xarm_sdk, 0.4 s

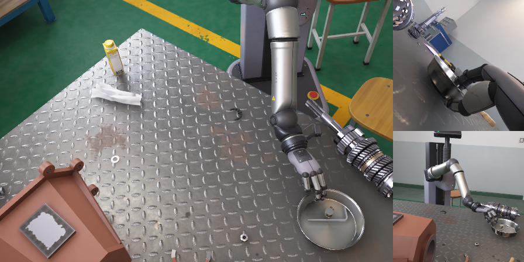R 724 -87 30, 64 11 -76, 75 13 65, 19, tips 13 24 104, 20 55 105, 5 55 105, -8 34 55. Camera 1156 -351 930, -59 -1 -80, 9 99 -8
arm.set_servo_cartesian([724.2, -86.8, 29.8, 139.6, -0.1, 100.0])
arm.set_gripper_position(200)
arm.move_thumb(12.5, 23.5, 104.1)
arm.move_index(19.6, 55.1, 104.9)
arm.move_middle(5.0, 55.0, 105.0)
arm.move_ring(-8.2, 33.7, 55.2)

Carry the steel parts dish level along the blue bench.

arm.set_servo_cartesian([726.3, -86.8, 25.4, 139.6, -0.1, 100.0])
arm.set_gripper_position(202)
arm.move_thumb(12.6, 23.3, 104.1)
arm.move_index(19.6, 55.3, 105.0)
arm.move_middle(5.1, 54.6, 104.5)
arm.move_ring(-8.3, 33.7, 55.1)
